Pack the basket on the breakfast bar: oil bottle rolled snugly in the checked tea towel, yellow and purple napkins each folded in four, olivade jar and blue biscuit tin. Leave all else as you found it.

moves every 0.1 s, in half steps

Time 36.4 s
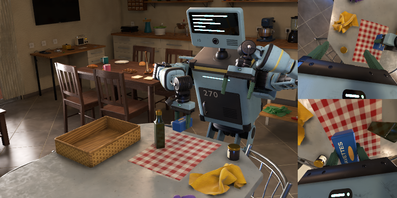C518 R537652609500600500428500569050e516604683 L593613588474591467421500562110e678596597

R470400518500532500500e495450518
R456412526500540500500e484454528
R436436537500546500500e465466541
R420456546500550500500e450476549
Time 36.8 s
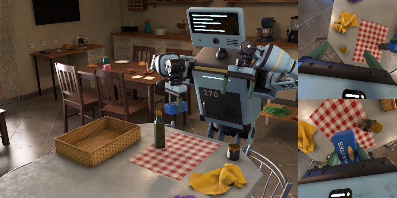C518 R528633614500600499451501587050e513594689 L593613588474591467421500562110e678595598

R411480551500550500500e443486553
R408492554500548500500
R408504554502548499500
R408504554500548500500
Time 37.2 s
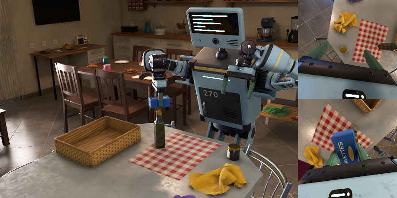C518 R508631626500600500486500599050e500593701 L593613588474591467421500562110e678596598

R408508554500546500500
R410512553501546502500e460504554
R413524550501546502500e466506551
R414534548500544500500e467514548
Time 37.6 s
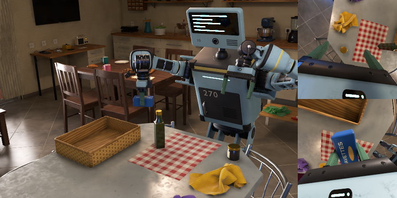C518 R488634638500600500521501598050e491594713 L593613588474591467421500562110e678595598

R420552546500540500500e467526542
R425562542500538500500e471528541
R430568537500534500500
R436574535500532500500
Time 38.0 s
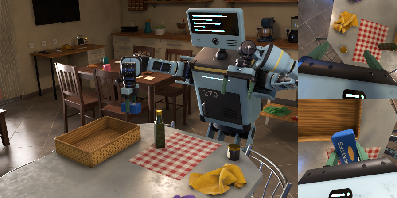C518 R471648647501600500549500587050e485601722 L593613588474591467421500562110e678596597

R446580529501526502500
R461586523501520502500
R478566511
R492538502500504500500
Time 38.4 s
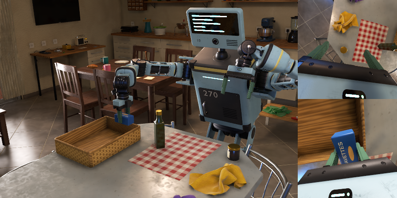C518 R462664652500600500561500579050e481609726 L593613588474591467421500562110e678596597

R500512500
hold
R500498500
R500500500
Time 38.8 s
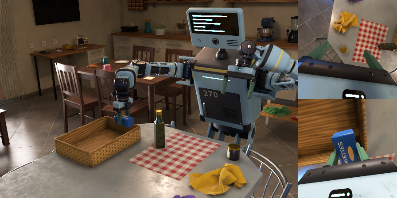C518 R462666652500600500562500579050e481610726 L593613588474591467421500562110e678596598

hold
hold
R502498499
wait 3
R497540505e498512507
